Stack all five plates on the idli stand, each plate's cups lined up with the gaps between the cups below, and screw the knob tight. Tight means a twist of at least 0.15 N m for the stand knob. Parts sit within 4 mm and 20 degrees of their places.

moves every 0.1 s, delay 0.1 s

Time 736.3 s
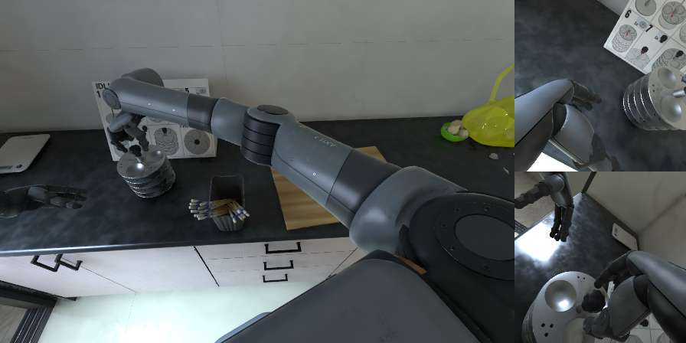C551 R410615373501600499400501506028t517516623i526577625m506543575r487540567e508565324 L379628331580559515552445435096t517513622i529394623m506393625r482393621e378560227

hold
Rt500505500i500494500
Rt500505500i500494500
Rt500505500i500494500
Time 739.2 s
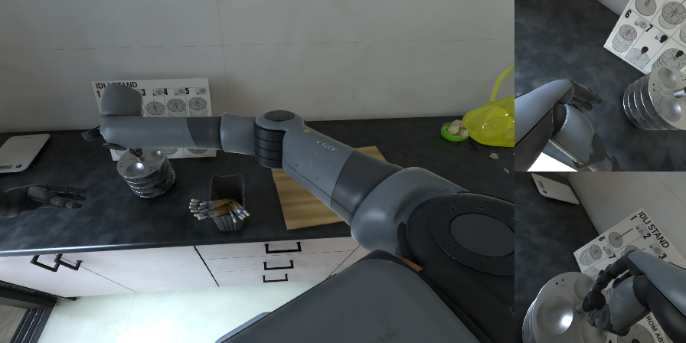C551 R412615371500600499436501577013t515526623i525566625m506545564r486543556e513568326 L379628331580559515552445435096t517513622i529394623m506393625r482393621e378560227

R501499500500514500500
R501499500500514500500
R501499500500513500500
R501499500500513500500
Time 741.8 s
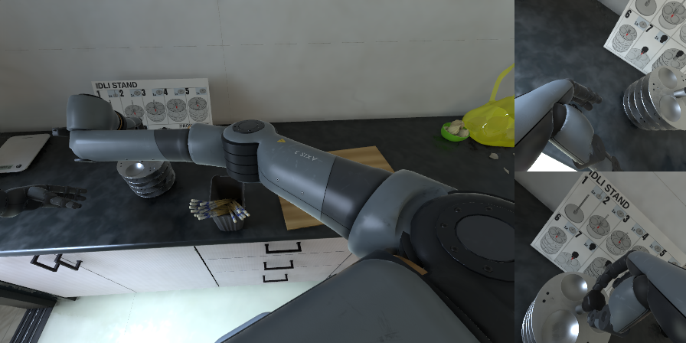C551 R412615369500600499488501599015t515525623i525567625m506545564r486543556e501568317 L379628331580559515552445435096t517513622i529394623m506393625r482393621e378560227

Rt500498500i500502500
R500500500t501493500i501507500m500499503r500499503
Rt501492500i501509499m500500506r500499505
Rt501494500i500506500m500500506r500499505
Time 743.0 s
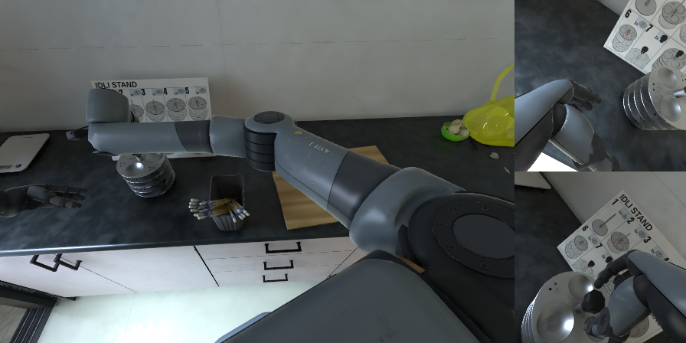C551 R412615370501600499450501586028t516516623i526577625m506544574r487540566e509568324 L379628330580559515552445435096t517513622i529394623m506393625r482393621e378559227

R499500501500468501500
R499500500500471500500
R499499501499477500500e504493503
R500499501499484501500
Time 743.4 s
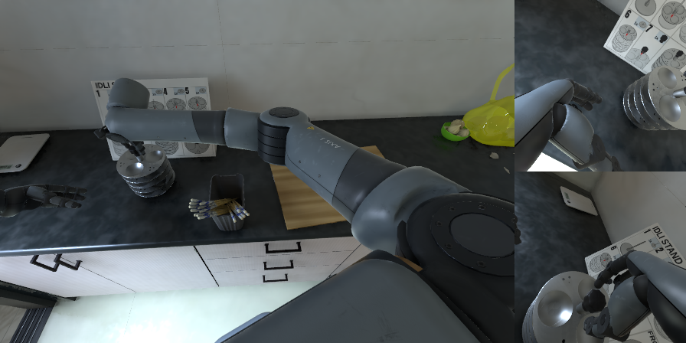C551 R411615371501600499417501556028t516516623i526577625m506544574r487540566e515568327 L379628331580559515552445435096t517513622i529394623m506393625r482393621e378559227

R500499501500492501500
hold
hold
R500500499t501502500i500498500
Rt501505500i500495500
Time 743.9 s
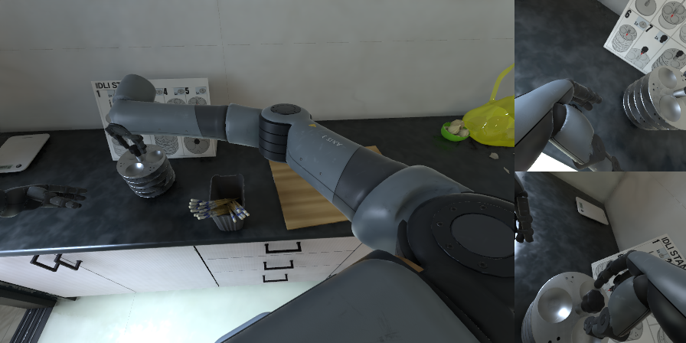C551 R411615372500600499412501547028t516516623i526577625m506544574r487540566e516567328 L379628331580559515552445435096t517513622i529394623m506393625r482393621e378559227

Ri499494500
R501500500t500504500i500494500
Rt500504500i500494500
Ri500494500
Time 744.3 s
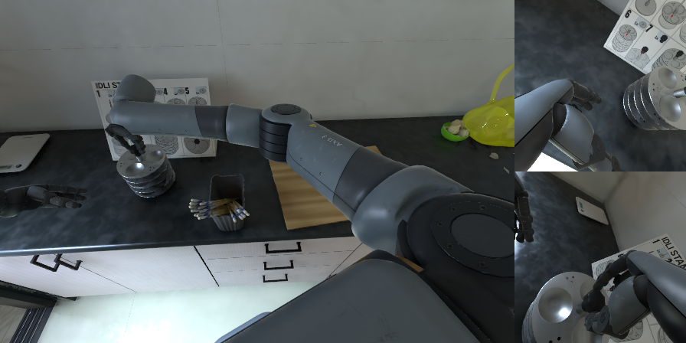C551 R411615372500600499412501547020t517520623i526570625m506544574r487540566e516567328 L379628331580559515552445435096t517513622i529394623m506393625r482393621e378559227

Rt500503500i500494500
Rt500504500i500499499
Ri500500499
Rt500502500i500494499
Rt501512497i499482495m500500498r500500498
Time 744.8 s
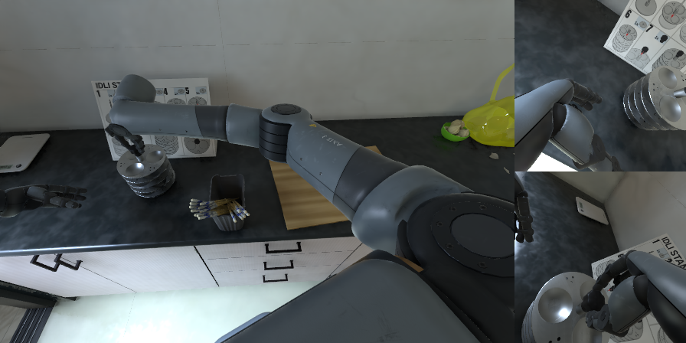C551 R411615372500600499412501547016t517524624i525568625m506544574r487540566e516567328 L379628331580559515552445435096t517513622i529394623m506393625r482393621e378559227

Rt502522493i498473490m500500497r500500497
Rt503526491i498470487
R501500500500501499500t503527491i497470487m500500497r500500497
R501500500500503499500t504527491m500500497r500500497
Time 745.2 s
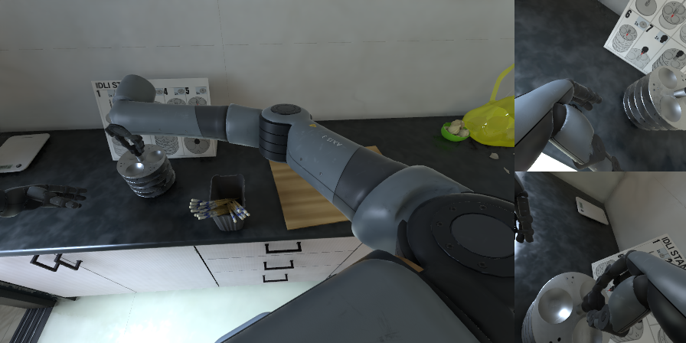C551 R411615372500600499412501547013t516526623i525565625m506544572r487540564e516567328 L379628331580559515552445435096t517513622i529394623m506393625r482393621e378559227

R501499500500505500500m500500497
R501499501500506500500m500500497r500500497
R501499501500506500500
R502500500500507500500m500500497r500501497
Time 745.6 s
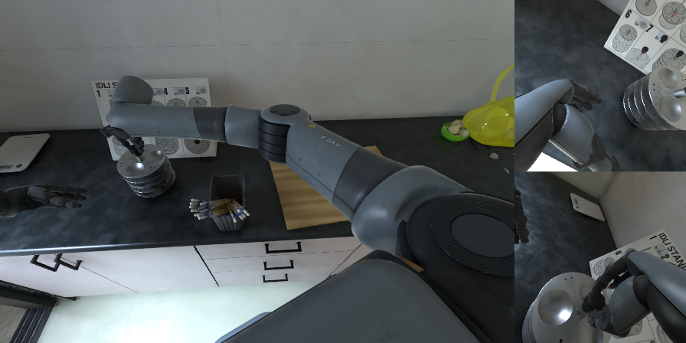C551 R411615372501600499415501553012t514526623i525565625m506544568r487540560e516567328 L379628331580559515552445435096t517513622i529394623m506393625r482393621e378559227

R502500500500507500500
R502500500500507500500t508527490m500500497
R502500500500507500500m500501498r500501499
R502500500500507500500
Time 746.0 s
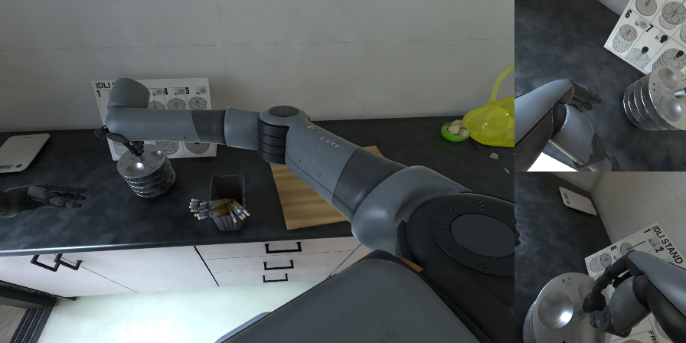C551 R411615371501600499421501561012t513526623i525565625m506544565r487541558e515568327 L379628331580558515552445435096t517513622i529394623m506393625r482393621e378559227

R501499501500507500500
R502499501500507500500
R502499501500506500500t511527491r500501499
R502499500500505499500
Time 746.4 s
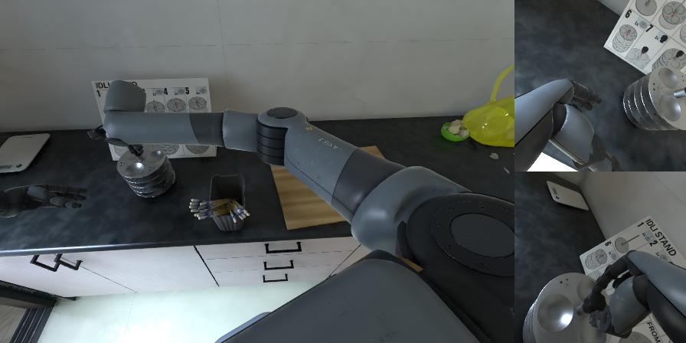C551 R411615371500600499427501569012t512526622i525564625m506545564r487542557e515568327 L379628331580559515552445435096t517513622i529394623m506393625r482393621e378559227

hold
R501500499500503500500
R501500499500503500500
R501499499500503500500
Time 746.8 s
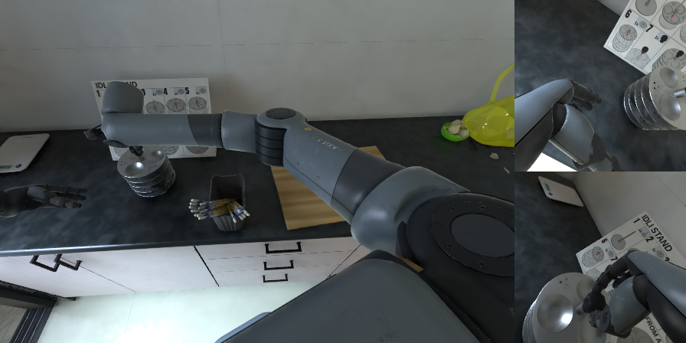C551 R412615371500600499431501572013t513526623i525565625m506545564r486543556e514568326 L379628330580559515552445435096t517513622i529394623m506393625r482393621e378559227

hold
R501500499500503500500t512528491
R501499499500503500500
R501499499500503500500
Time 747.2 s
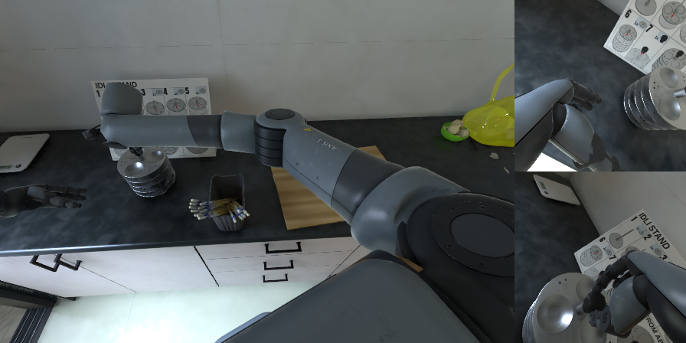C551 R412615371500600499433501575013t513526623i525565625m506545564r486543556e514568326 L379628330580559515552445435096t517513622i529394623m506393625r482393621e378559227

R501500499500503500500
R501500499500503500500
R501499499500503499500
R501499499500503499500
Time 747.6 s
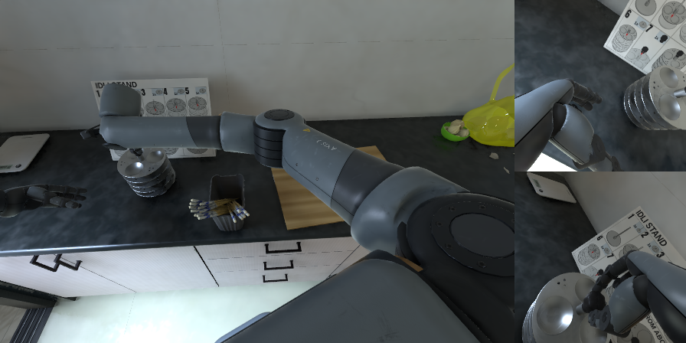C551 R412615371500600499436501577013t514526623i525565625m506545564r486543556e513568326 L379628330580559515552445435096t517513622i529394623m506393625r482393621e378559227

R501500499500503500500
hold
R501500499500503500500
R500500499500503500500
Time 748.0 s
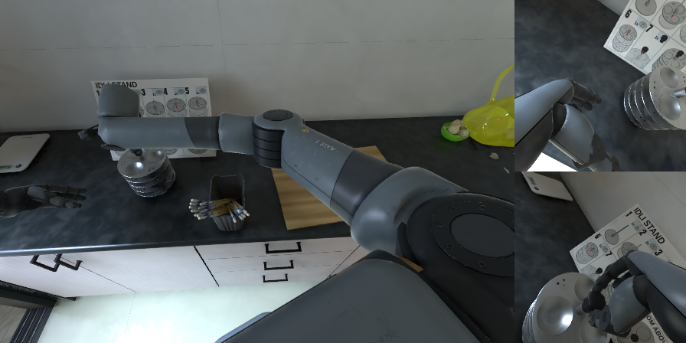C551 R412615371500600499438501579013t514526623i525565625m506545564r486543556e513568326 L379628330580559515552445435096t517513622i529394623m506393625r482393621e378559227

R500500499500503500500t512528490
R500500498500503500500
R500500498500503500500
R500500498500503500500
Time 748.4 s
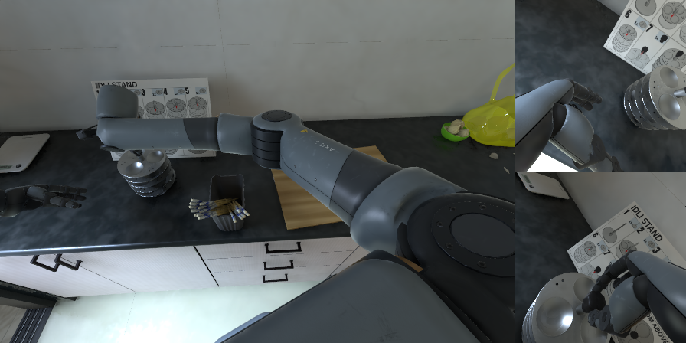C551 R412615371500600499441501581013t515526623i525565625m506545564r486543556e512568325 L379628330580559515552445435096t517513622i529394623m506393625r482393621e378559227

R500500498500503500500
R500500498500503500500
R500500498500503500500
R500500498500503500500
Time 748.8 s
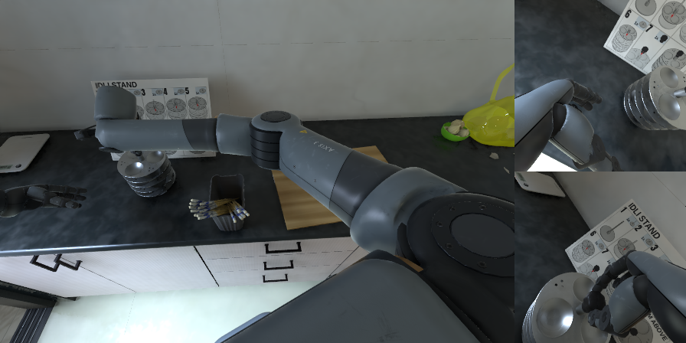C551 R412615371500600499444501583013t515526623i525565625m506545564r486543556e512569325 L379628330580559515552445435096t517513622i529394623m506393625r482393621e378559227

hold
R500500498500503500500
Rt513528490i498470487
R500500498500503500500
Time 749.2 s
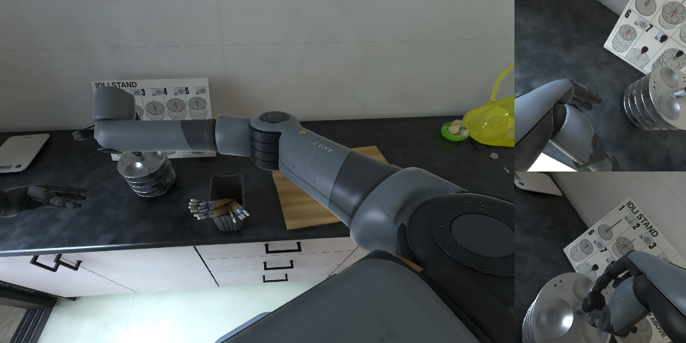C551 R412615371500600499447501585013t515526623i525565625m506545564r486543556e511569325 L379628330580559515552445435096t517513622i529394623m506393625r482393621e378559227

R500500498499505500500
R500500498499507500500
R500500499501498500500
R499500499501495500500
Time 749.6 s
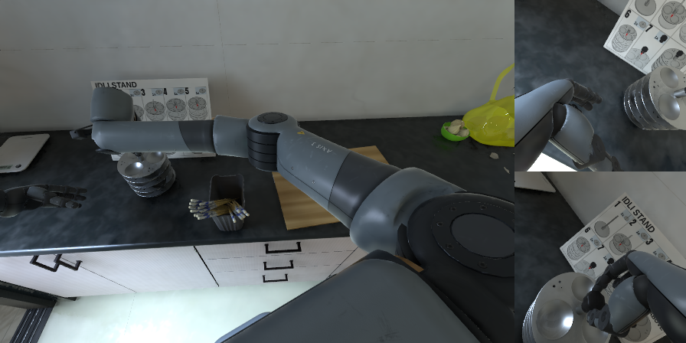C551 R412615370500600499452501588013t516526623i525565625m506545564r486543556e510569324 L379628330580559515552445435096t517513622i529394623m506393625r482393621e378559227

hold
R499500499
hold
hold
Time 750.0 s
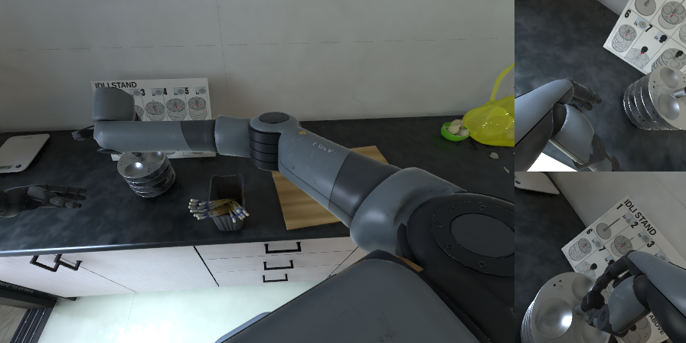C551 R412615371500600499448500586014t518525623i525565625m506545564r486543556e511569325 L379628330580559515552445435096t517513622i529394623m506393625r482393621e378559227

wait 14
Rt509529490
R499501499
R499503499
hold
R499504499
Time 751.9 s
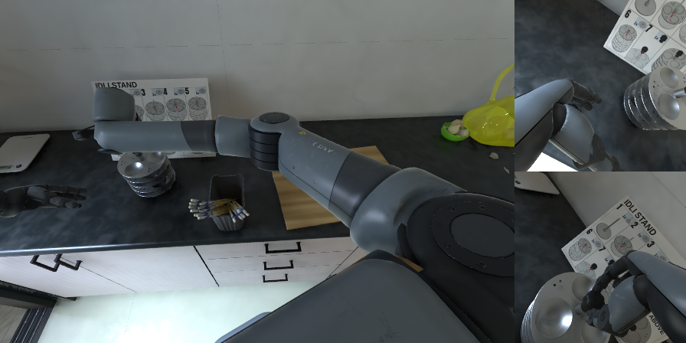C551 R412615371500600500448500586013t518525623i525565625m506545564r486543556e511569325 L379628331580559515552445435096t517513622i529394623m506393625r482393621e378559227

R499504499500502500500
R499504499500504500500
R499505499500506500500
R499505499500507500500
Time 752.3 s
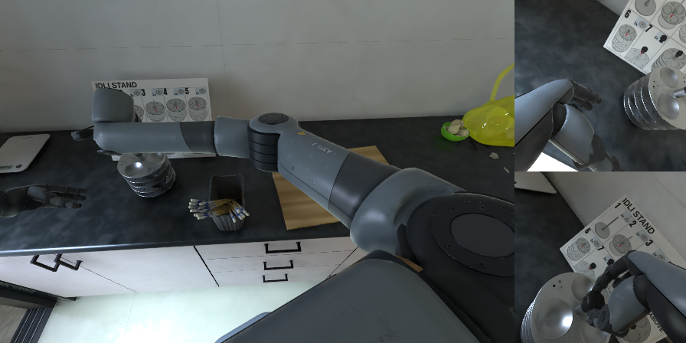C551 R412615371499600500451500587013t517525623i525565625m506545564r486543556e510569325 L379628331580559515553445435096t517513622i529394623m506393625r482393621e378559227

R499505499499508499500
R499505499499507499500
R499504499500506500500
R499504499500504500500
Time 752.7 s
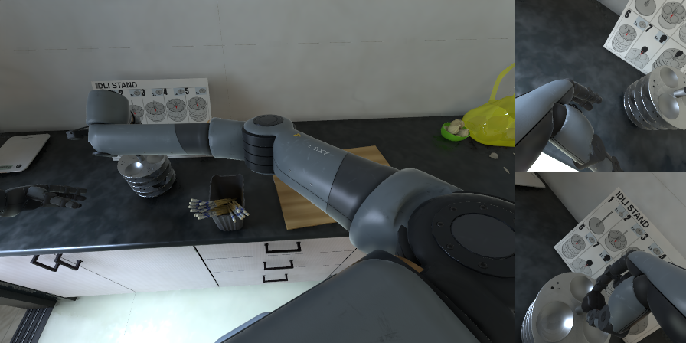C551 R412615371500600499459500591013t516525623i525565625m506545564r486543556e508569323 L379628331580559515553445435096t517513622i529394623m506393625r482393621e378559227

R499501500500500500500
hold
hold
R500501500
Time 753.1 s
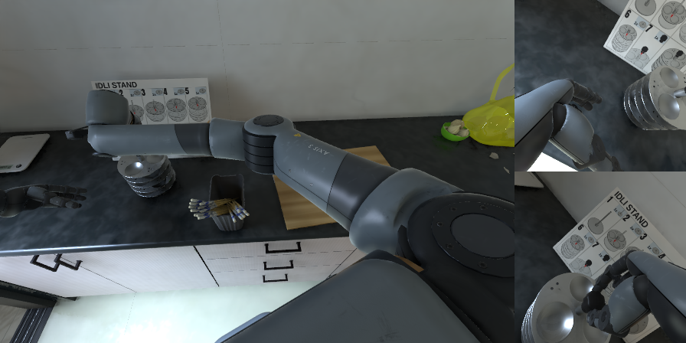C551 R412615370499600500459500591013t516525623i525565625m506545564r486543556e508569323 L379628331580559515552445435096t517513622i529394623m506393625r482393621e378559227

hold
Rt510525492i498473488
Rt505512497i499487496
Rt500499500i500501500
hold
Rt501499500i500502500
Rt501498500i500502500
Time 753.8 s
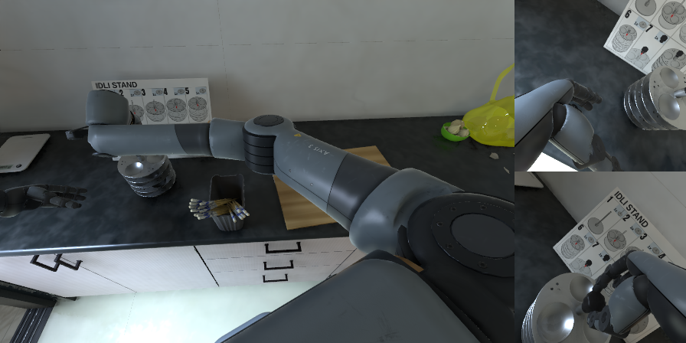C551 R412615370499600500460500592016t515523623i525567625m506545564r486543556e509569323 L379628331580559515552445435096t517513622i529394623m506393625r482393621e378559227

Rt501497500i500503500
Rt501491500i501509500m500499505r500498504
Rt501488500i501513500m500500506r500497506
Rt501491500m500500506r500498508
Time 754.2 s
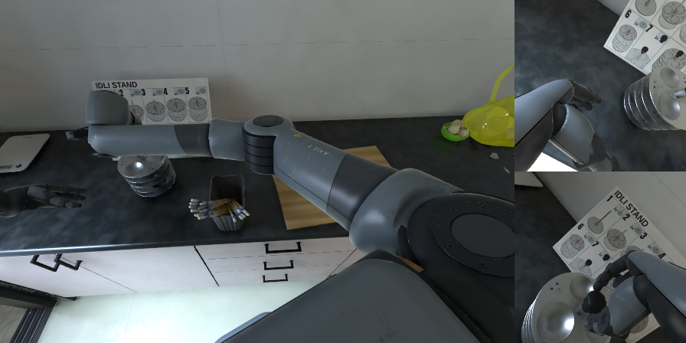C551 R412615370500600500460500592025t516517623i526573625m506544566r487542558e509569323 L379628331580559515552445435096t517513622i529394623m506393625r482393621e378559227

R500499500m500500506
Rr500500504
Rt500501500i500500499m500499504
R500494500t500498501i500503500r500500502
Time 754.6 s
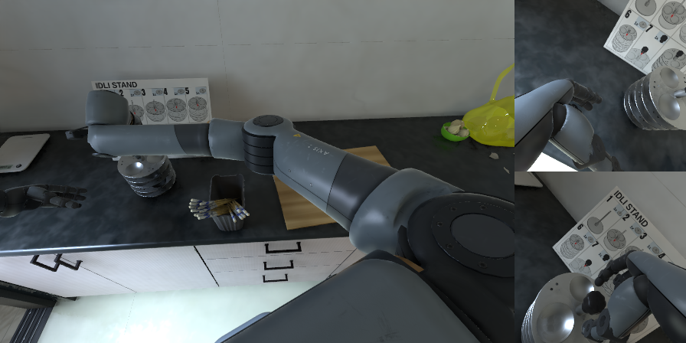C551 R412615370499600500460500592036t517511623i527581625m506544573r487540565e509569323 L379628331580559515552445435096t517513622i529394623m506393625r482393621e378559227

R501486500t500500501i500501500
R502478500t500494500i501506500
R504472499t500498500i500502500
R508472499500500502500t500493500i501506500
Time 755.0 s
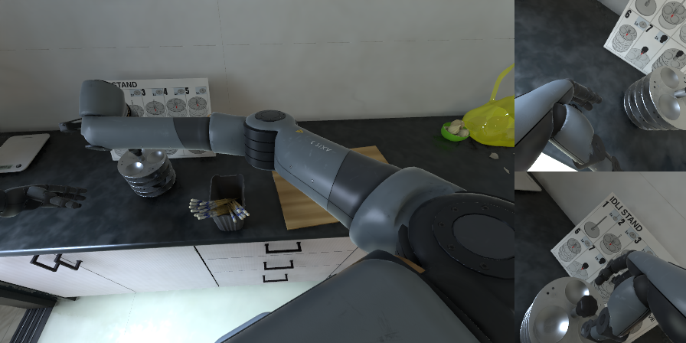C551 R412608370499600500460500592040t517508624i527585625m506544575r487540567e509567324 L379628331580559515552445435096t517513622i529394623m506393625r482393621e378559227

R512477498500499505500t500498500i500501500
R521482499501500507500t500494500i501506500
R530485499501500508500i500504500e543507517
R541487498501500508500t500493500i501508500
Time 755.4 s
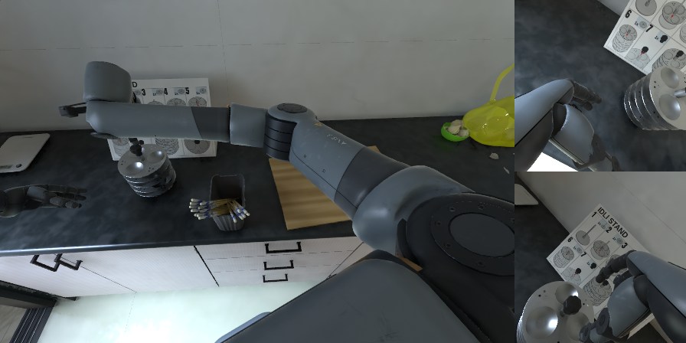C551 R419599370491600501460495592048t517503624i527590625m506544575r487540567e518567329 L379628331580558515552445435096t517513622i529394623m506393625r482393621e378559227

R550489498501499508500t500493500i500506500
R553493498500499507500t500494500i500506500
R550496499500500506500t500496500i500505500
R542498500500500504500t500495499i500506500
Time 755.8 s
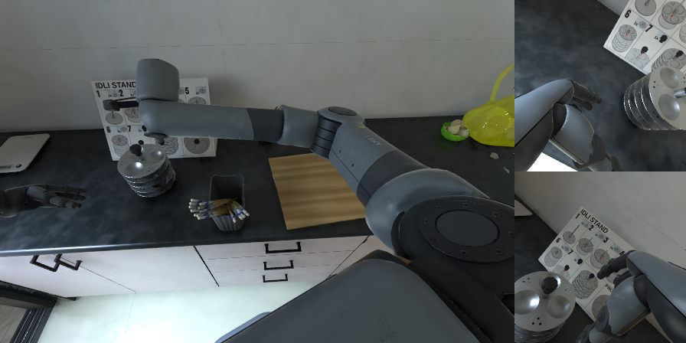C551 R439594369480598503460489591060t516494624i528598625m506544575r487540567e542572334 L379628331580559515552445435096t517513622i529394623m506393625r482393621e378559227

R532500500500500503500t501493498i501506498e536501497
R519501500
hold
Rt500499500
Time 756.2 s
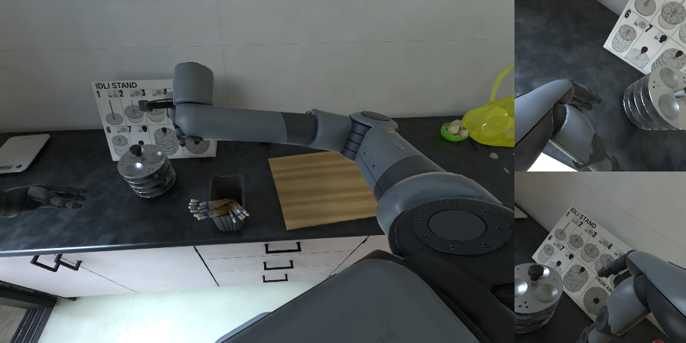C551 R451595369475597503461487591069t517487622i529601625m506544575r487540567e558574333 L379628331580559515552445435096t517513622i529394623m506393625r482393621e378560227

R499500500
hold
hold
hold
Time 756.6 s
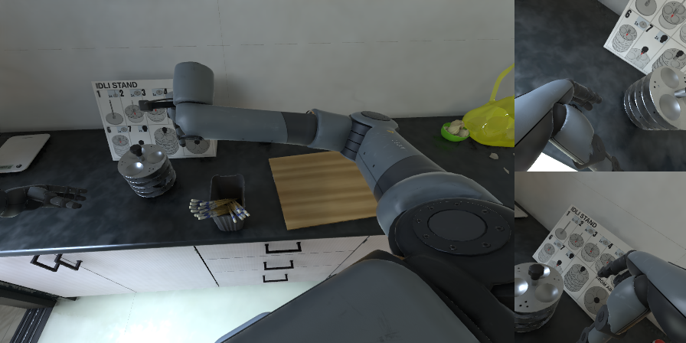C551 R451595369476597503461487591069t517487622i529601625m506544575r487540567e558574333 L379628331580559515552445435096t517513622i529394623m506393625r482393621e378560227

hold
hold
hold
hold
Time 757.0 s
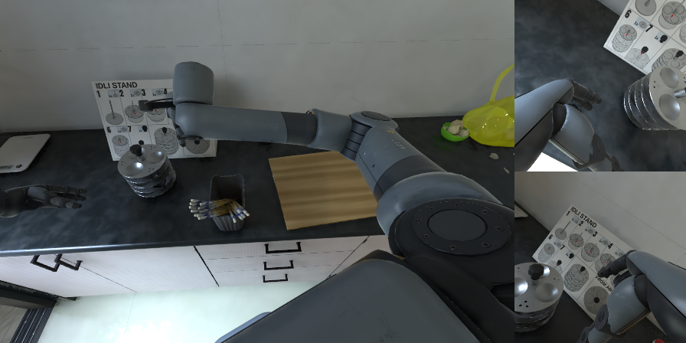C551 R451595369476597503461487591069t517487622i529601625m506544575r487540567e558574333 L379628331580559515552445435096t517513622i529394623m506393625r482393621e378560227

hold
hold
hold
hold
